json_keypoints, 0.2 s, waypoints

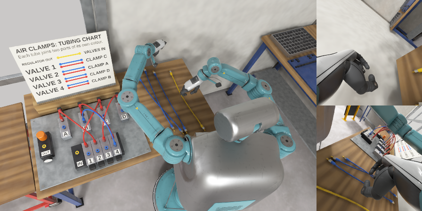R 447 93 154, -1 -3 -100, -26 97 -3, 10, tips 17 29 106, 18 65 107, 6 43 74. L 737 238 190, 44 -15 -88, -61 67 -42, 11, tips 18 -28 106, 18 -66 108, 6 -43 74. Base. Camera -174 432 1125, 49 -15 -86, -8 -99 12
{"right": {"points": [447.9, 96.3, 273.5, 450.7, 78.0, 153.9, 442.7, 107.5, 153.1], "thumb": [17.2, 28.6, 106.5], "index": [17.7, 65.2, 107.5], "middle": [6.4, 43.0, 73.8]}, "left": {"points": [684.1, 256.3, 296.3, 727.4, 248.3, 183.6, 746.4, 227.5, 196.7], "thumb": [17.8, -28.5, 106.3], "index": [17.5, -65.8, 107.5], "middle": [6.2, -43.1, 73.7]}, "base": [0.0, 0.0, 0.000]}

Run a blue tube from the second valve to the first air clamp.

{"right": {"points": [435.6, 120.7, 245.0, 425.1, 98.3, 126.6, 416.8, 127.7, 125.7], "thumb": [16.9, 28.1, 106.6], "index": [16.9, 65.6, 107.8], "middle": [6.5, 43.2, 73.3]}, "left": {"points": [676.2, 263.0, 261.5, 720.3, 266.4, 148.9, 737.0, 242.2, 159.0], "thumb": [17.8, -28.4, 106.3], "index": [17.5, -65.7, 107.5], "middle": [6.2, -43.2, 73.9]}, "base": [-0.1, 0.0, 0.000]}
